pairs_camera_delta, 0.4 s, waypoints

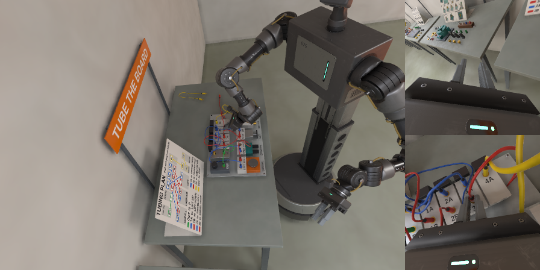R 144 -49 1501, -52 34 79, 32 -78 54, 11. L 446 325 934, -58 81 7, -17 -20 96, 28. Base. Camera 2083, -18 -61 -77

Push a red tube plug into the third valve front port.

R: position x=+2 y=+8 z=+9 rotation rx=-0.1 ry=+0.1 rz=-0.1 grip=-11 | L: position x=-1 y=-1 z=+1 rotation rx=+0.0 ry=-0.1 rz=-0.1 grip=+1 | base forward=+0 left=+0 turn_left=+0.0
